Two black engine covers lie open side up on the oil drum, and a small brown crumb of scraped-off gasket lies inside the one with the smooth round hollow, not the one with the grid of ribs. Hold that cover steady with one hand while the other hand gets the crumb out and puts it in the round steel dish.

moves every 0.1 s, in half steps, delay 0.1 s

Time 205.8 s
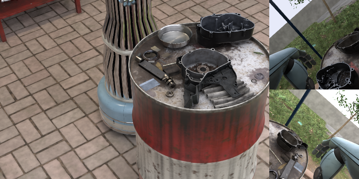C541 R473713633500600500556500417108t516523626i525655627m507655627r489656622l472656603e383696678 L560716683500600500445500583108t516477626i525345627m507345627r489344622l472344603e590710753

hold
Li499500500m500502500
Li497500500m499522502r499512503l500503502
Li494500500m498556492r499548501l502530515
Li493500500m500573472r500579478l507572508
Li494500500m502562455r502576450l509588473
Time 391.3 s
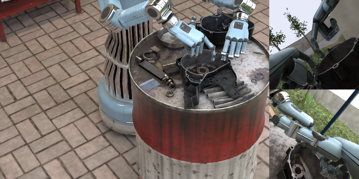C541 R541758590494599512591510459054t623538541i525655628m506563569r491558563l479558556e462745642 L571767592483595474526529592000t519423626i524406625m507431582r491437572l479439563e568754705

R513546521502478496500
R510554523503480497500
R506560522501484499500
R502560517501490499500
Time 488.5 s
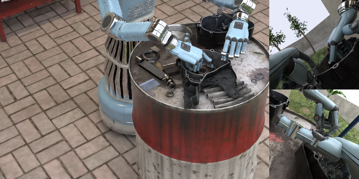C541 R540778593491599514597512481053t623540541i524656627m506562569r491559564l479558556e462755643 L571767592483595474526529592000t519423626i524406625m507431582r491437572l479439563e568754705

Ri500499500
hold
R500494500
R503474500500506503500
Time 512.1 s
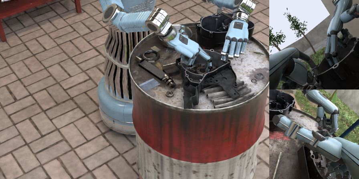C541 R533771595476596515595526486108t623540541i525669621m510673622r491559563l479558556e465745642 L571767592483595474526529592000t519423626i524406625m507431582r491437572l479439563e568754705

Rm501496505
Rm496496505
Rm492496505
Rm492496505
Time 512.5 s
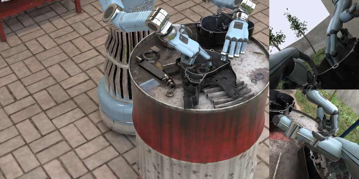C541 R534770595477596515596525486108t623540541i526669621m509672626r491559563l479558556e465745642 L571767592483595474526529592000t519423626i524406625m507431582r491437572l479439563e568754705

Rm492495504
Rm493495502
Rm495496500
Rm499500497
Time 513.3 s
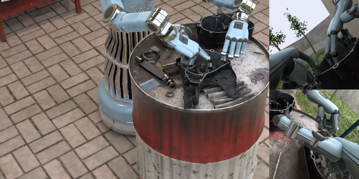C541 R533771595476596515595526486108t623540541i526669621m509673622r491559563l479558556e465745642 L571767592483595474526529592000t519423626i524406625m507431582r491437572l479439563e568754705

Rm505496505
Rm501496505
Rm496496505
Rm492495505
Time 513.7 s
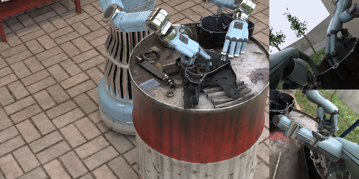C541 R534770595477596515596526486108t623540541i526669621m510673625r491559563l479558556e465745642 L571767592483595474526529592000t519423626i524406625m507431582r491437572l479439563e568754705

Rm492494505
Rm492493504
Rm494492502
Rm496495500
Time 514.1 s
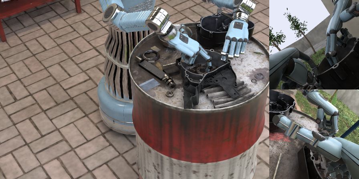C541 R534770595477596515596525486108t623540541i526669621m502671627r491559563l479558556e465745642 L571767592483595474526530592000t519423626i524406625m507431582r491437572l479439563e568754705

Rm501498499
Rm506500498
R494506497m508502498
R495504497m508503499
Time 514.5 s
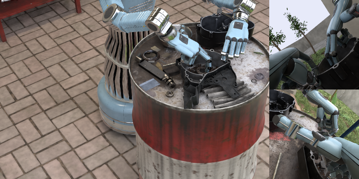C541 R533771594476596515596526486108t623540541i526669621m506671624r491559563l479558556e465745642 L571767592483595474526529592000t519423626i524406625m507431582r491437572l479439563e568754705

R496504498m508502501
R496504498m505499503
Rm500496505
R499504501m495495505
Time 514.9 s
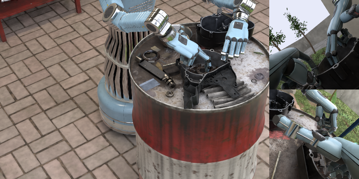C541 R533770594477596515596526486108t623540541i526669621m511674625r491559563l479558556e465744642 L571767592483595474526529592000t519423626i524406625m507431582r491437572l479439563e568754705

Rm492493506
Rm492492505
Rm492491503
Rm493494501
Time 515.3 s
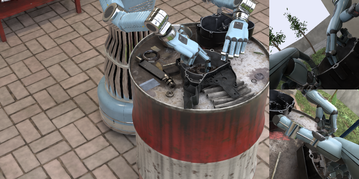C541 R533770594477596515596525486108t623540541i526669621m504671627r491559563l479558556e465744642 L571767592483595474526530592000t519423626i524406625m507431582r491437572l479439563e568754705

Rm496497499
Rm501500497
Rm506503497
Rm508505497
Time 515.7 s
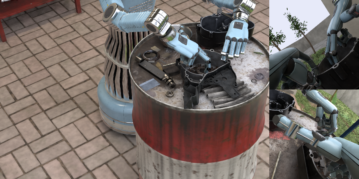C541 R533771594476596515596526486108t623540541i526669621m503670624r491559563l479558556e465744642 L571767592483595474526529592000t519423626i524406625m507431582r491437572l479439563e568754705

Rm508504500
Rm508499503
Rm504496505
Rm500496505
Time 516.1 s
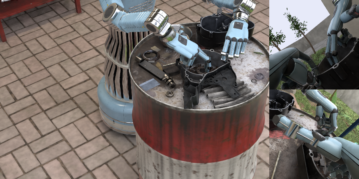C541 R533771593476596515595526485108t623540541i526669621m511674624r491559563l479558556e465744643 L571767592483595474526529592000t519423626i524406625m507431582r491437572l479439563e568754705

Rm494495505
Rm492493505
Rm492491504
Rm492491503
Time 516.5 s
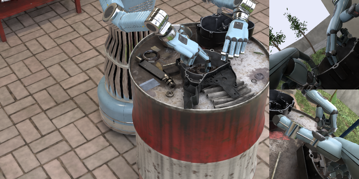C541 R533770594477596515596525486108t623540541i526669621m505672627r491559563l479558556e465744642 L571767592483595474526530592000t519423626i524406625m507431582r491437572l479439563e568754705

Rm494494501
Rm498496499
Rm503500498
Rm508503498
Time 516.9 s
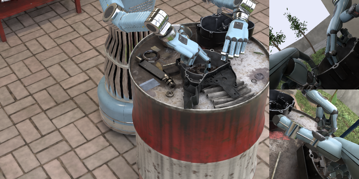C541 R533771594477596515596525486108t623540541i526669621m502669625r491559563l479558556e465744642 L571767592483595474526529592000t519423626i524406625m507431582r491437572l479439563e568754705

Rm508505499
Rm508502501
Rm506499503
Rm503497504
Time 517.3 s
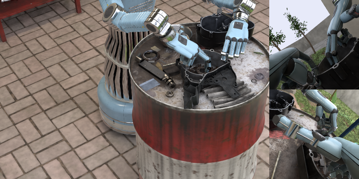C541 R533771593476596515595526485108t623540541i526669621m510674624r491559563l479558556e465744642 L571767592483595474526529592000t519423626i524406625m507431582r491437572l479439563e568754705

Rm499496505
Rm495494505
R497506503m492493504
Rm492492503
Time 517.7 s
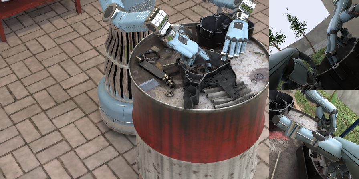C541 R533770594477596515596525486108t623540541i526669621m507672627r491559563l479558556e465744642 L571767593483595474526529592000t519423626i524406625m507431582r491437572l479439563e568754705

Rm492494501
R497508500m495496499
Rm499499498
Rm505502498
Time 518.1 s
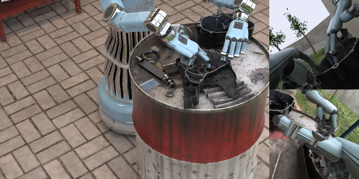C541 R533771594477596515596525486108t623540541i526669621m501669625r491559563l479558556e465744642 L571767592483595474526529592000t519423626i524406625m507431582r491437572l479439563e568754705

Rm508504499
Rm508503500
Rm508500502
Rm506498504
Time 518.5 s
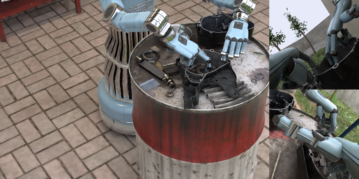C541 R533771593476596515595526485108t623540541i526669621m509673623r491559563l479558556e465744642 L571767592483595474526529592000t519423626i524406625m507431582r491437572l479439563e568754705

Rm502496505
R500504503m497495505
R501496504m492493504
R501490504m492493503
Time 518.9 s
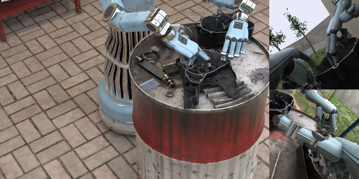C541 R533770594476596515596526486108t623540541i526669621m508671627r491559563l479558556e466744643 L571767592483595474526529592000t519423626i524406625m507431582r491437572l479439563e568754705

R500490503m492495501
Rm498501497
Rm502504497
Rm504505497
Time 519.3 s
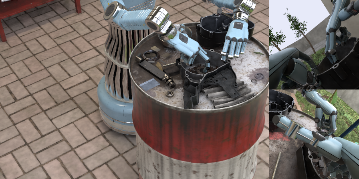C541 R533769594475596516595527486108t623540541i526669621m503669626r491559563l479558556e467742643 L571767592483595474526529592000t519423626i524406625m507431582r491437572l479439563e568754705

Rm504504499
hold
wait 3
R501500501
hold
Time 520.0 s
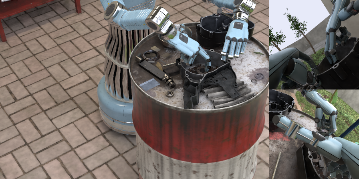C541 R533769594475596516595527486108t623540541i526669621m506672625r491559563l479558556e467742643 L571767592483595474526529592000t519423626i524406625m507431582r491437572l479439563e568754705

hold
hold
R512504508499512499500
R522508515497522494500
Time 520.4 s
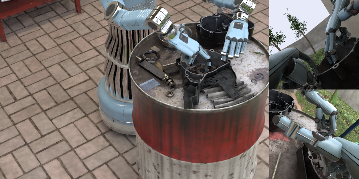C541 R534769594476596516595527483108t623540541i526669621m506672625r491559563l479558556e466744643 L571767592483595474526529592000t519423626i524406625m507431582r491437572l479439563e568754705

R516508512499516496500
hold
hold
hold
